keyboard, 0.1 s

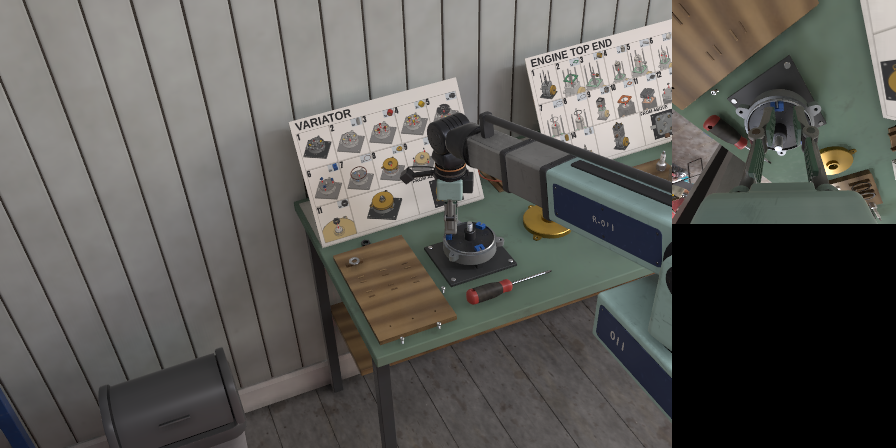R 142 1040 1297, 0 100 0, 19 0 98, 23. Base. Camera 1120, -7 62 78, 99 11 0

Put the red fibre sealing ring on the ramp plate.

> d15 f1 w21 k1 q2
